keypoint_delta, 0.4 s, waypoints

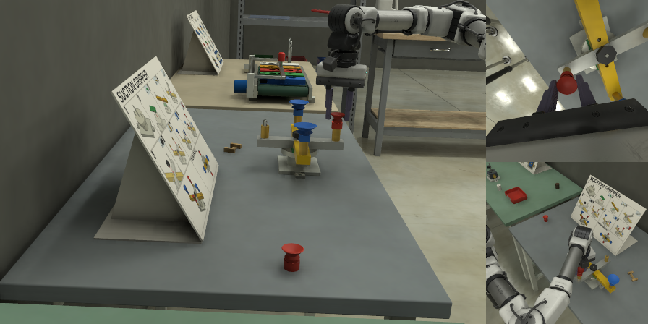R 239 314 1339, 0 100 0, -96 0 28, 34. Base. Camera 452, 1 31 95, 100 -3 0

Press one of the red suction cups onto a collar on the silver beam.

R499500501522500491476500504 B500500500
